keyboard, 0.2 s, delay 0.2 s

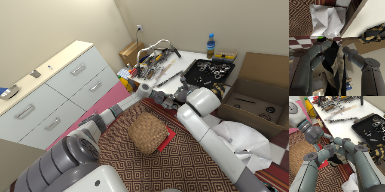R 19 476 405, -22 58 79, 96 -3 29, 0, tips 0 -4 145, 12 2 147, -12 6 145. L -40 669 467, 71 66 -23, 50 -25 83, 24, tips 0 21 146, 12 -20 147, -12 -20 147. Camera 1123, -28 71 65, 93 36 0

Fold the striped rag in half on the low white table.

L> x15 thumb 0 -3 0 index 0 3 0 middle 0 3 0
